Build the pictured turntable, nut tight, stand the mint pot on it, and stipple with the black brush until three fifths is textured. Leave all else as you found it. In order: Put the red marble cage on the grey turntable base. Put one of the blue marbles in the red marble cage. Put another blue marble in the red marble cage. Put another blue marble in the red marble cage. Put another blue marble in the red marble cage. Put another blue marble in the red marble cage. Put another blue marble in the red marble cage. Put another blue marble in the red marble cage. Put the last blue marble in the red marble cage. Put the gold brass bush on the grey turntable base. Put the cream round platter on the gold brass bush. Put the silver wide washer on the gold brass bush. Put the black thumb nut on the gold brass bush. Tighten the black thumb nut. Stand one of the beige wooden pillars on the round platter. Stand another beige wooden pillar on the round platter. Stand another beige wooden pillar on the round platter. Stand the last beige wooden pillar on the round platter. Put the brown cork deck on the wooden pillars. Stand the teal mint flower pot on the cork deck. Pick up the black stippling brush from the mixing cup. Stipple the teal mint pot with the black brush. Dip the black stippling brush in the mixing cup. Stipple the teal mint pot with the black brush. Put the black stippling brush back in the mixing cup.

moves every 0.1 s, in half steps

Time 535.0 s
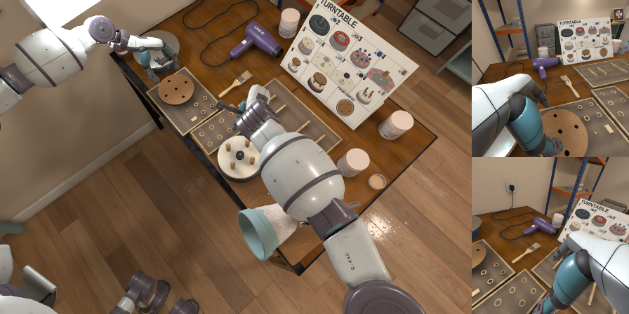C570 R501688365473595518549498587074t522492653i522618656m509554593e552619229 L427704417529589466425500434048t520489653i521395654m509446593e318646333

R429504540502520504500 L471512537508502506500t502500500i500500501
R520500490500494498500e512500482 L498504502500500500500t500504500i500496500
Lt500506500i500494500
Lt500510500i500490500
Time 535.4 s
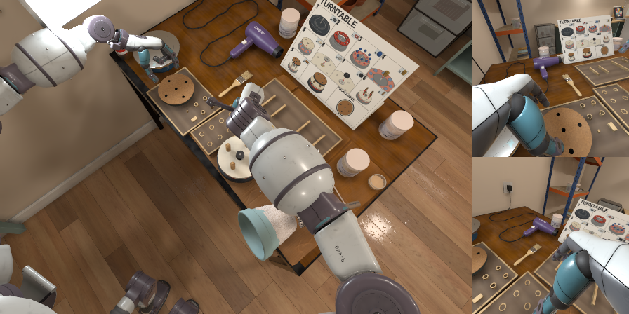C570 R501688365474595519551497586074t522492653i522618656m509554593e552619229 L426705417529590467425500434053t521492653i521391655m509446593e319647333

Lt500511500i500489500
R494502506498500500500 Lt500512500i500489500
Lt500509500i500492500
hold
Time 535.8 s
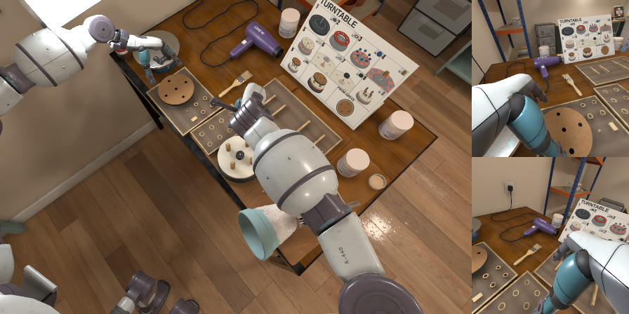C570 R499688366473594518550498587074t522492653i522618656m509554593e551619230 L426705418529590466424500435073t521505653i521378655m509446593e318647333

hold
R496502502 L500498500502500500500i500499500
R488504506502504502500i500506498 L498500500502500502500t500501500i500497499
R476506513502506502500 L498504502504500504500
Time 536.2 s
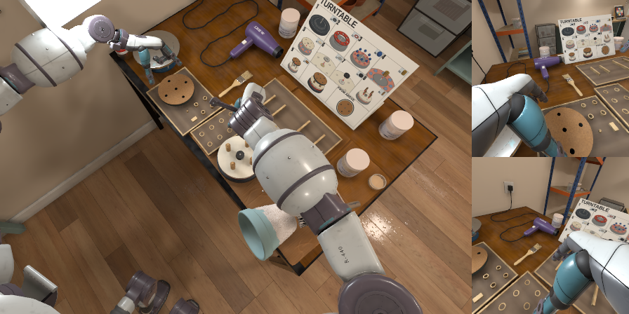C570 R499688366473594518550498586074t522492653i522618656m509554593e551619231 L426705418529590467425500434076t521508653i521377655m509446593e318646333

R464508517502508504500 L498510504504500504500
R455508525502510504500t500499500i500507498 L500512504506500506500t500501500i500499500
R447512531504512506500i500506498e471504543 L498514504508500508500t500499500
R441514535504514506500t500498500i500507498 L496512506510502508500t500501500i500499500
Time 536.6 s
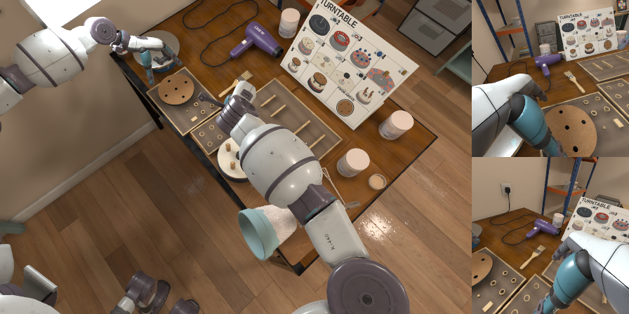C570 R492690370471593522556498583076t522491653i522620656m509554593e547621237 L426707419525592470425500434079t521510653i521375654m509446593e318646333

R437514536504514506500t500501500i500504499 L494514506512502510500t500499500i501500500
R433516538504516506500t500498499i500507498e457510553 L494518506512500510500t500502499i500498499
R431514540506516508500t500501500i500503499 L496516506512500510500t500501500i500499500
R429514540506516508500t500497499i500504498 L494516506510500510500t500503499i500495498e500492500
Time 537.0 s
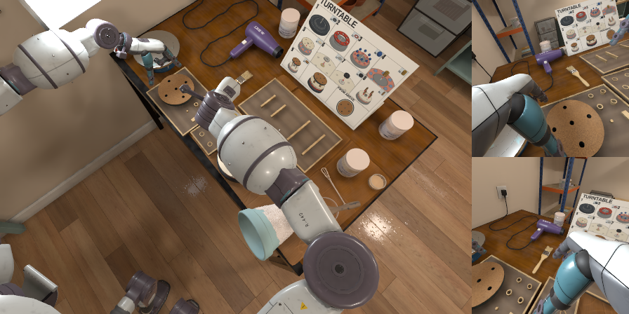C570 R477693379469591528565499576079t522490653i522625654m509554593e539623248 L424710420519596478424500435079t521510653i521377655m509446593e318645333

R431512538506516506500t500500501i500499500 L496512506510500510500t500499500i500498499
R431516536504516506500t500498500i500504499e447512553 L498514504510500508500t500502499i500497499
R435520536504514506500t500501500i500502499 L496516504510500508500t500498501i500502501
R437526536504512506500t500499500i500506498 L496512504508500508500t500501500i500499500
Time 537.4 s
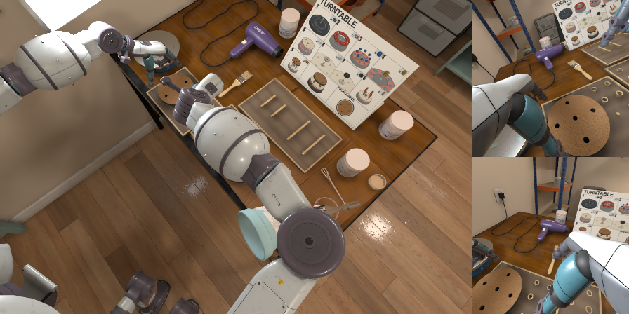C570 R465695386468589534572500569079t521489653i522623655m509554593e529626258 L423713422514598484424500435082t521511652i521373653m509446593e318643333

R441536533504510504500t500497499i500506498e449528545 L498510504508500506500t500502500i500498500
R445544533 L500508502506502504500
R447548533502504502500 L500504502
R453552529e455536535 L500504500502500502500t500501500
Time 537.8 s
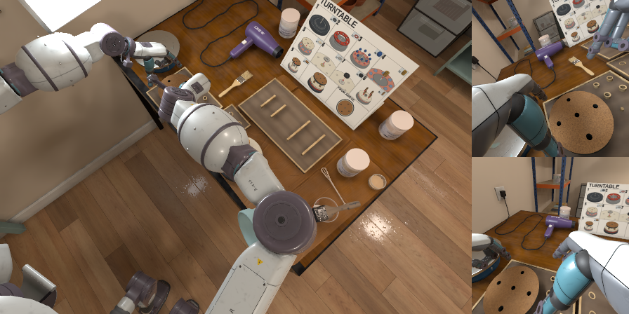C570 R452704394468587537576501565084t521486652i522627654m509554593e519633267 L423715422510599489424500435084t521513652i521371653m509446593e318643333

R459548525
R466542519 L500500500
R472532515
R478524511
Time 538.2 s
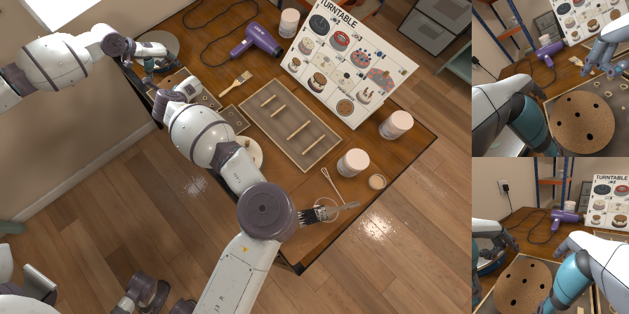C570 R445712398467587537576501565084t521486652i522627654m509554593e511639272 L423715423509599490424500435085t521514652i521371653m509446593e318643333

R486516508e484506508
R490512504
hold
hold
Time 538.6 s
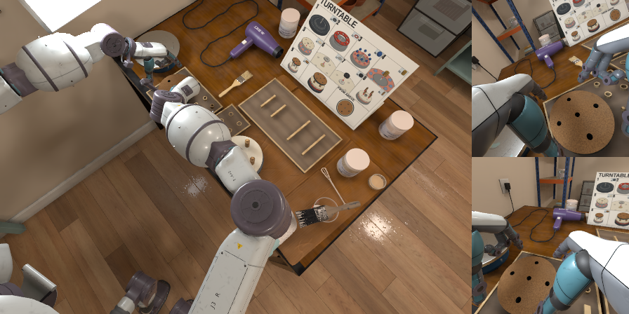C570 R442715399467587538576501565084t521486652i522627654m509554593e509640274 L423715423509599489424500435085t521514652i521371653m509446593e318643333

hold
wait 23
R502504500 L500504500
R502508500 L500506500
R502512500 L500512500
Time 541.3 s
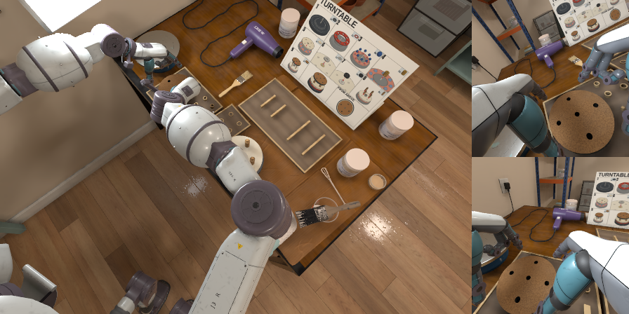C570 R443716399467587538576501565084t521486652i522627654m509554593e509641274 L423716423509599489424500435085t521514652i521371653m509446593e318643333

R502516500 L502516498
R502520502 L502520498
R504524502 L502522498
R502524500 L502524500
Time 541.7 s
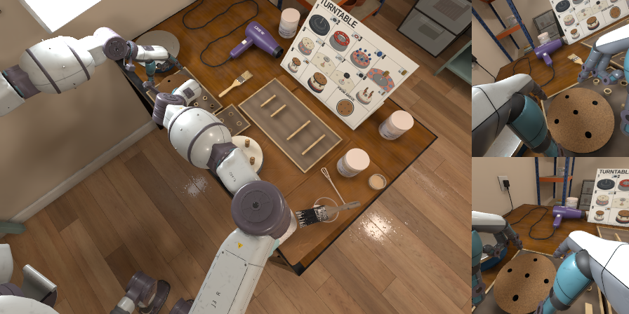C570 R443719400467587538576501565084t521486652i522627654m509554593e509643274 L423719422509599490424500435085t521514652i521371653m509446593e319645333

R502524500e496508502 L502524500
R502520500 L502520500
R502516500 L500516500
R502512500 L500514498
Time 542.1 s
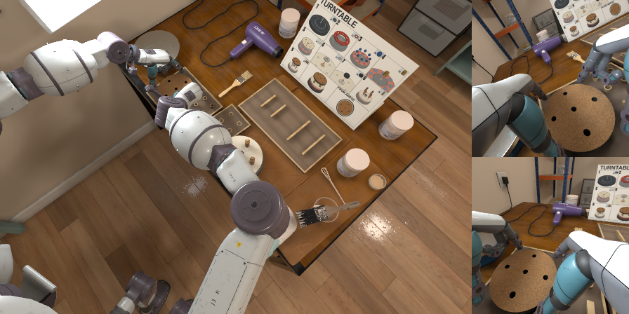C570 R443724399467587538576501565084t521486652i522627654m509554593e509645274 L423724422509599489424500435085t521514652i521371653m509446593e319646334

R500506502 L500508500
hold
hold
R500500500
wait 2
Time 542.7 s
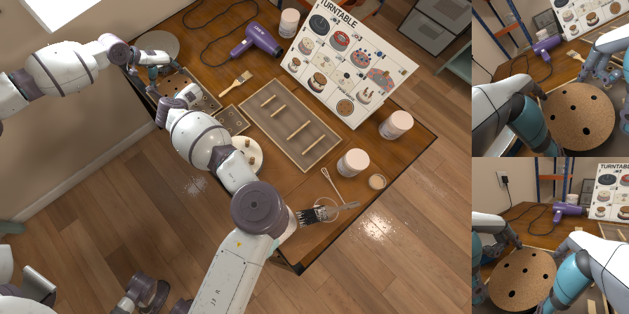C570 R443725400467587538576501565084t521486652i522627654m509554593e508646274 L423725422509599489424500435085t521514652i521371653m509446593e319647334

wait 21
R498500498t500504501i500499500 L500502498t500495502i500505502
R498502498t500507502i500498501 Lt500494501i500509502
Rt500510502i500495501 Lt500491501i500512502
Rt500511501i500494500 Lt500490500i500512500
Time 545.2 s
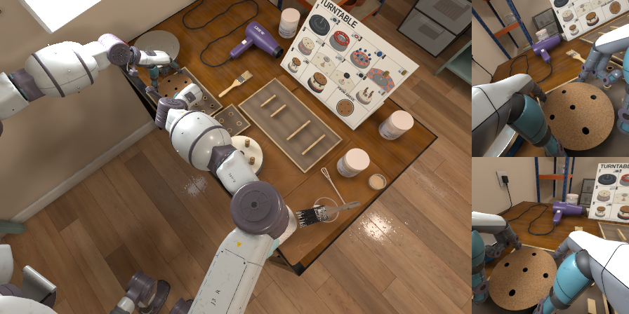C570 R443725399468587538576501565076t522492653i522623655m509554593e508646274 L423725422509599489424500435075t521509653i521380655m509446593e319647334

Rt500511500i500491500 Lt500489501i500510500
Rt500498500i499490500 Lt500503500i500501501
Rt501499500i499500500 Lt501503500i501504502m500500498
Rt502505501i500498501m500500497 Lt501497502i501507502m500501496
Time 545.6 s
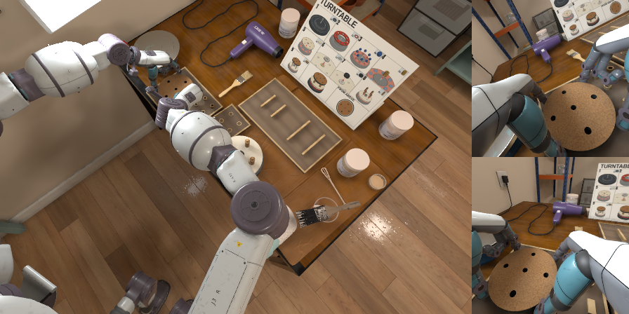C570 R443725399467587538576501565068t521495654i521614655m509554593e509646274 L423725422509599489424500435070t521505654i521384655m509445593e319647334

Rt501512502i501494502m500499496 Lt501491502i501510501
Lm500500496
Rt502511501i501491501m500500496 Li501508501m500500496
Rm500500496 Lm500500496
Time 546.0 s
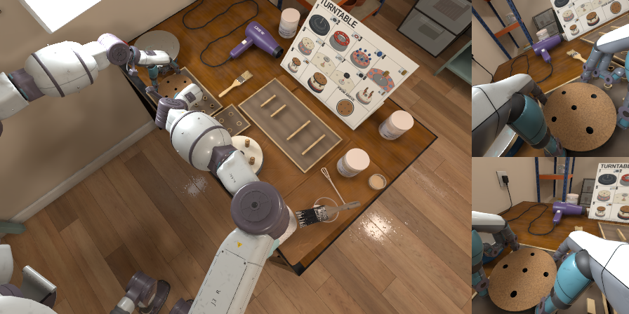C570 R443725399467587537576501565063t519499654i521613656m509553589e509646274 L423725422509599490424500435063t520500655i521388656m509446588e319647334

Rm500500496 Li502508501m500500496
Rm500500496 Li502507500m500500496
Rt504510501m500500496 Lm500500496
Rm500500496 Lm500500496
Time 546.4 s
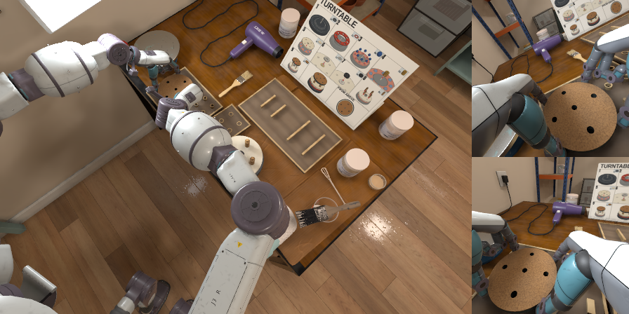C570 R443725399467587537576501565062t519501654i521611656m509553583e509646274 L423725422509599490424500435061t520500655i521389655m509446582e319647334

R498498502m500501497 L504498496t502495500i502507500m500499497
R498494502m500501498 L504494496
R498492502m500501498 L504490496t502494500i502508500m500498499
R498488502m500502498 L502488496t502493500i502510500m500499499
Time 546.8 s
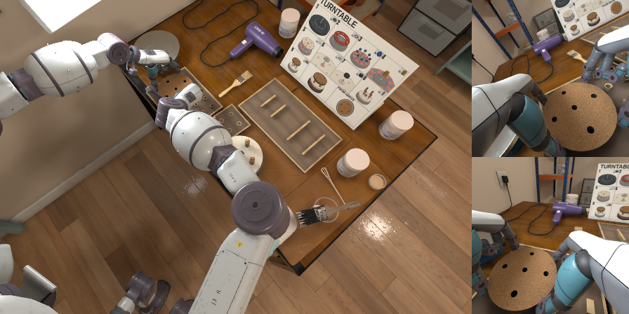C570 R443725399467587537576501565062t519501654i521612656m509554580e509646274 L423724422509599490424500435061t520499655i521390655m509445579e319646334

R498484502 L502486496e500488500
R498482504 L502486496
R498484504t506509501 L504486496
R498486502i500494500 L504488494
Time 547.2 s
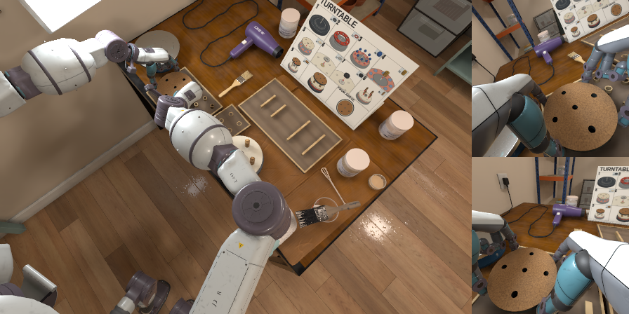C570 R443721399467587537576501565062t518502654i521611656m509556578e509644274 L423721423509599490424500435059t520497654i520391655m509444579e319645333

R496490502 L504490494i502509501
R496492504e494490502
Rt507509501 L504496496
R498496504
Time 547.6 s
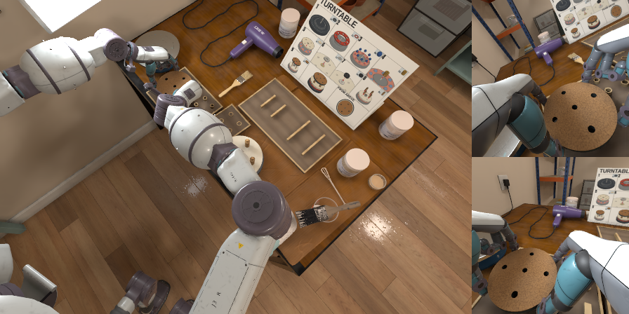C570 R443720399467587537576501565062t518501654i520610655m509556578e509643274 L423720423509599490424500435059t519497654i520391655m509444579e319644333

R498498502 L504498494
L504500494t504495501
hold
hold
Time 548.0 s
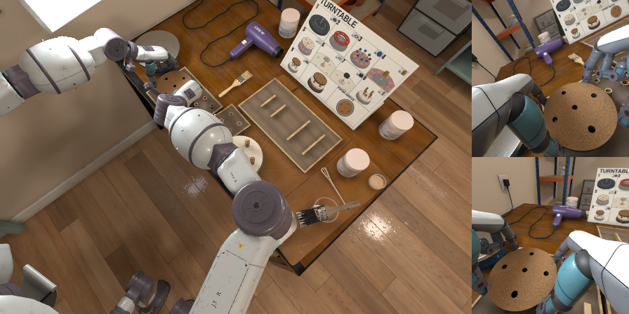C570 R444720399467587537576501565061t518502653i520610655m509556578e509643274 L423719422509599490424500435059t520497654i520391655m509444579e319644333

R498492502500500500500 L504494494
R500484500 L506488492
R502474500 L506476490498500500500
R502466498500498500500 L508468488498498500500
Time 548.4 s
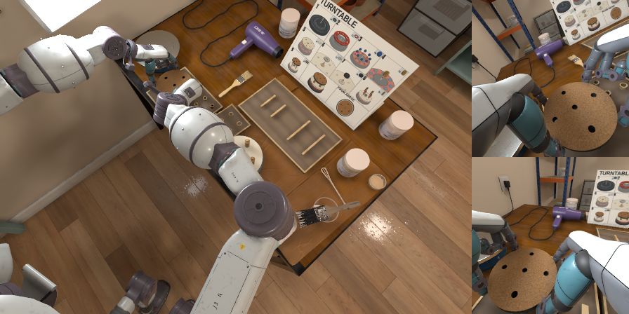C570 R444717399467587537575501566062t518501653i520610655m509556578e510641273 L423716422509599489425500434059t520497654i520391655m509444579e318643333

R504458498t508509502e506472494 L510458488
R508452498500498500500 L512454486500498500500
R508444496500498500500 L512446486500498500500
R510442494500496500500e516468488 L514446482498496500500
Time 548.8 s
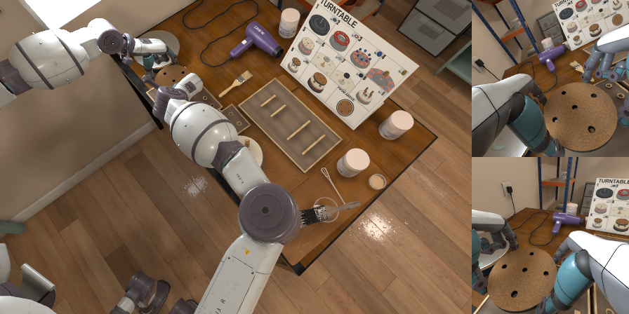C570 R446707397467587536574501568062t518501654i520610655m509556578e513636271 L425707420509599490426500433059t519497654i520391655m509444579e317639332

R514442490500496500500 L517448478498496498500
R520450482500496500500t507509501 L521454471498496498500e494470496
R525460473500496500500 L527462463
R529470467e535474471 L535470455500496500500
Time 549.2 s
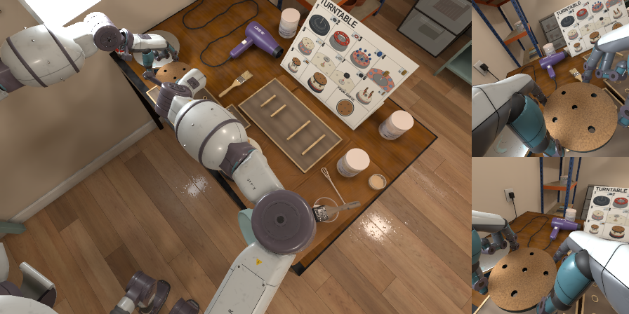C570 R451698393466587534571500570061t519502654i520610655m509556578e519630266 L429698415511599490428500430059t519497654i520391655m509444579e316634331

R533482461500498500500 L539484449498496500500
R533488459500496500500 L539492449498496500500
R533498459e543492465 L539498449
R535498461500496500500 L539496451500498498500
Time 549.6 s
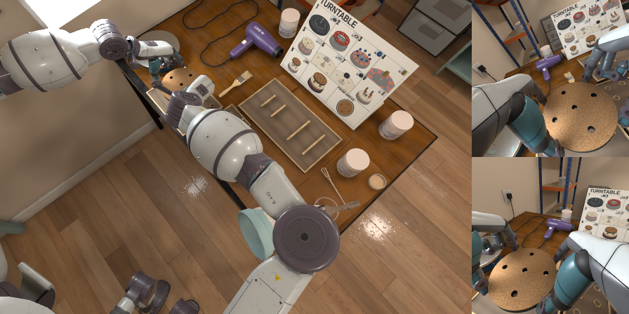C570 R457696385465587534570500572061t519502654i520610655m509556578e528627259 L435697407511599490430500428059t519497654i520391655m509444579e316631331

R535498459 L539494451498498498500e506486500
R535494459500496500500e541492461 L539494449498496500500
R535494457498496500500 L539496447498496500500
R535494457 L539496447t505493500i501510500
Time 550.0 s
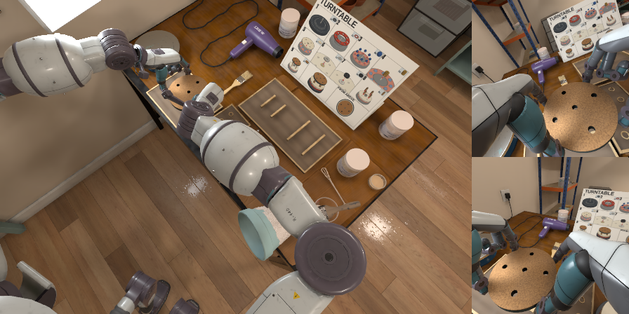C570 R465695377465588533568500574061t519502654i520610655m509556578e537625251 L442696398511599490432500426059t519497654i520392655m509444579e317628331

R535500457498498500500e537494459 L539500445498498498500e506498502
R535500461500496500500 L541498447500496498500
R535498461500496500500 L541498447
R535494459e533492457 L541496447498498500500e518482504
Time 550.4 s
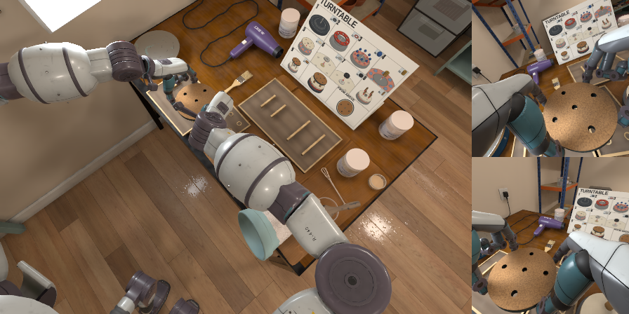C570 R473695367464588531566500576061t519502654i520610655m509556578e545625242 L449695387512599490434501425059t520498654i520392655m509444579e318627331

R533494459498498500500 L539496447498498500500
R533496459498496500500 L539498447498496500500
R531500461 L537498449
R529500465500498500500t506508501e525494459 L535498455498498498500
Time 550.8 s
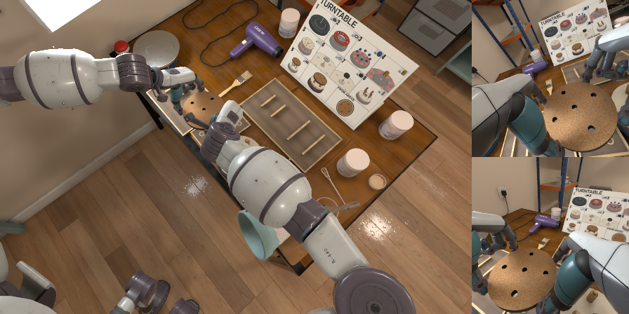C570 R480694358463588530564501577061t519502654i520610655m509556578e551624232 L456695378512599489436500423059t520497654i520392655m509444579e322624332

R523498473500498500500 L531496463500498498500e518488504
R517496478500498500500 L523498467
R512492486 L519492476
R506502490 L514502480498500500500
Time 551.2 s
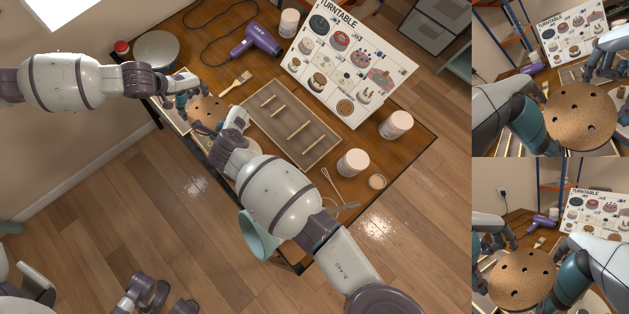C570 R484693354463588529563500578060t519502654i520610655m509556578e555622226 L460695373513599490437500422059t520497654i520392655m509444579e324623332

R500502498
hold
hold
hold
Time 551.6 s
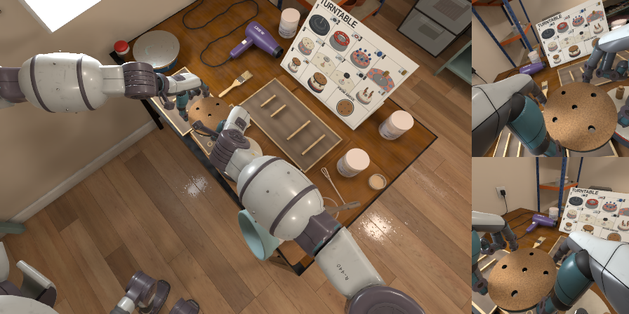C570 R485694353463588529563500578060t519503654i520610655m509556578e555622225 L460695373513599489438500422059t520497654i520392655m509444579e325622333

R500498498 L508500490
R504500494 L512500486
R510502488 L518500480
R514502484 L523498475
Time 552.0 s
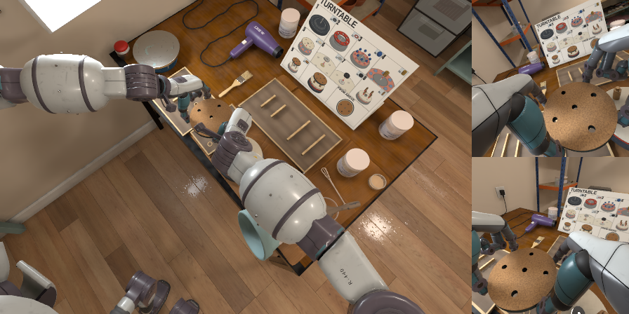C570 R487694351463588529563500578060t519502654i520610655m509556578e556623223 L462695371513599489438500422059t520497654i520392655m509444579e326622333

R519502478 L529500469e522488503
R523502471 L533500463
R527504467502500500500e519504462 L535500459502500500500
R527500467 L537500457
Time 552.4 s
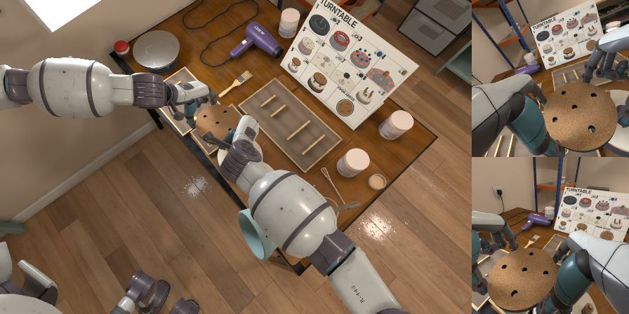C570 R492694346463588529563500578060t519503654i520610655m509556578e560624216 L467695366513599490438500422059t520497654i520392655m509444579e330621334

R527502467 L535502457
R529504465500500502500 L535502457
R529506467e519506456 L537502459
R531504467 L539502459
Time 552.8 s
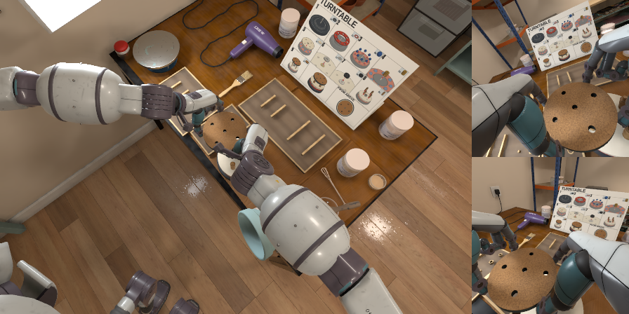C570 R498695339463588530562500578060t519503654i520610655m509556578e564625207 L473696358513599491438501421059t520497654i520392655m509444579e336620335

R531504467502500500500 L537502459
R529506465e515508456 L535504457
R529504467 L535504459502500500500
R529504469 L535504461
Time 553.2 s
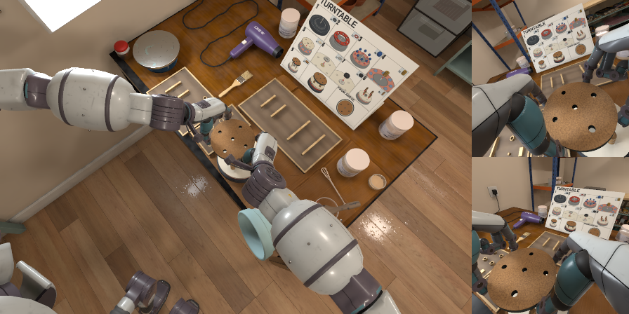C570 R505696331463588530562499579060t519503654i520610655m509556578e568626197 L480696350513599492438501421059t520497654i520392655m509444579e342619336

R525514473 L531512465e536498505
R522520479 L527520471
R516522486 L521524475
R510522490 L518522480
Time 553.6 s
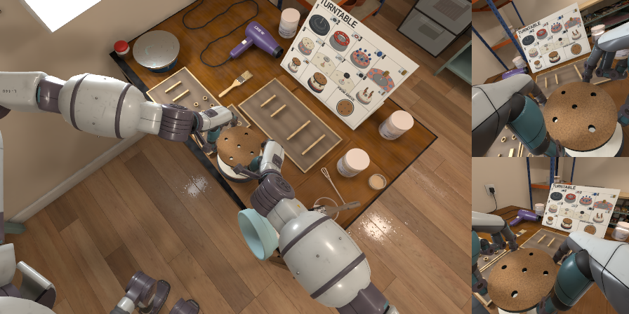C570 R510699327463588530562499579060t519502654i520610655m509556578e570629191 L485700346513599492439501421059t520497654i520392655m509444579e348619337

R506516492 L514514484
R502510496 L510510488
hold
hold
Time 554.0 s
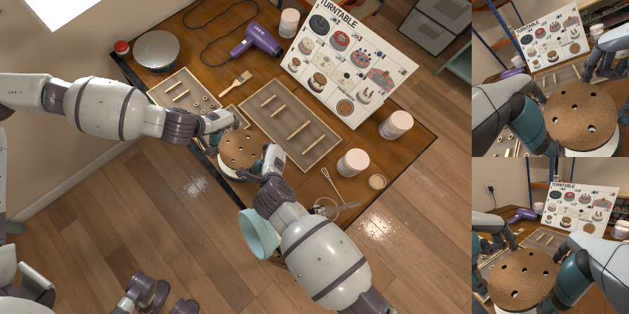C570 R511701326463588530562499579060t519502654i520610655m509556578e570631189 L486702345513599492439501421058t520497654i520392655m509444579e350620338

hold
R494502502 L504502494
R494502500
R494504500e498496506 L504504494
R494504502 L502504494
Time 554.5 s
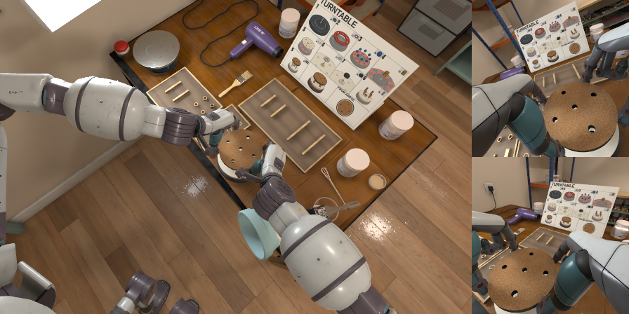C570 R511702325463588530562499579060t519503654i520610655m509556578e570631189 L486702345513599492438501421058t520497654i520392655m509444579e350621338

R494506502 L502506494500502500500
R492508500 L502508494
R494506502502502502500 L502506494
R494504502 L502504494t503493501i503510501
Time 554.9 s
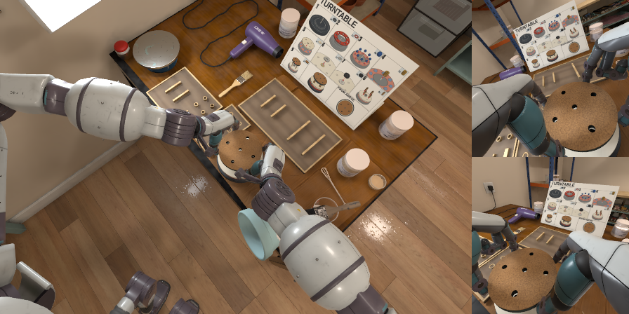C570 R511703325463588530562499578060t519503654i520610655m509556578e570631189 L486704345512599492438501421058t520497654i520392655m509444579e350621338

hold
R494502502
L504500494
hold
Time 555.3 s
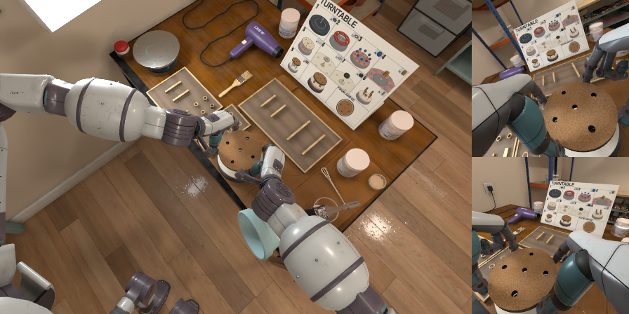C570 R511703325462587531562499578060t519503654i520610655m509556578e570632189 L486704344513599492438501421058t520497654i520392655m509444579e350621338

hold
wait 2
R496500504 L504502494
R494502504
R494504504 L504504494
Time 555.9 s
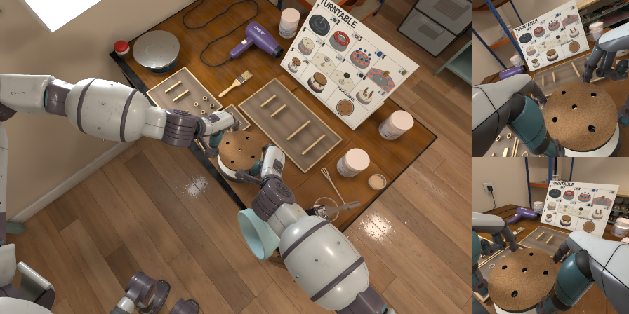C570 R511704325462587531562499578060t519502654i520610655m509556578e570632189 L486704344513599492438501421058t520497654i520392655m509444579e350621338

R494504504
R494504504500500500500 L502504494
R494504502 L502504494
R494504502
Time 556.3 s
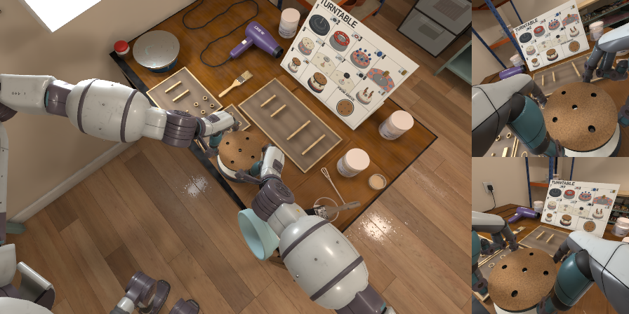C570 R511705325462588530562499578060t519503654i520610655m509556578e570632189 L486705345513599492438501421058t520497654i520392655m509444579e350622338

L504502494
hold
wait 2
R494502504
L502502496
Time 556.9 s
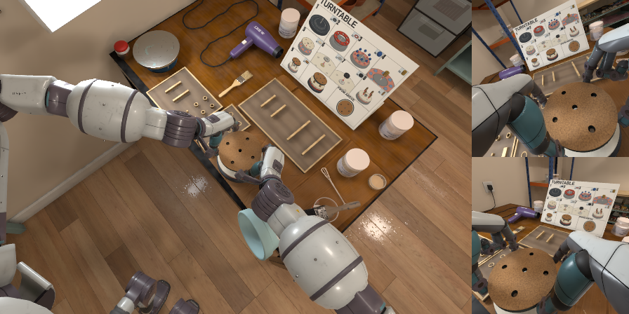C570 R511705325463588530562499578060t519503654i520610655m509556578e570632189 L486705344513599492438501421058t520497654i520392655m509444579e350622338

R494504502 L504504496
R496504502 L504504494
R496506502 L502506494
L502506494
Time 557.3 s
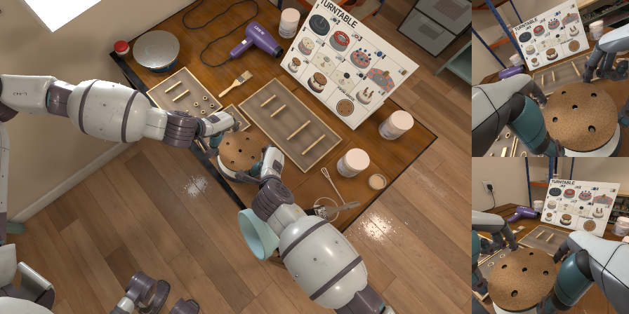C570 R511706325463588530562499578060t519503654i520610655m509556578e570633189 L486706345513599492438501421058t520497654i520392655m509444579e351623338

R494504504 L502506494
R494504504 L502504494
L502504494
Rt506508501
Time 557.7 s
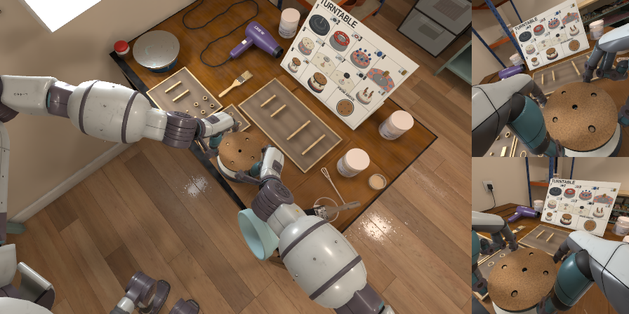C570 R510706325462588530562499578060t519502654i520610655m509556578e570633190 L486707345513599492438501421058t520497654i520392655m509444579e350623338

L504504494
hold
hold
hold
Rt504506501i501496501 Lt503495501i501507500
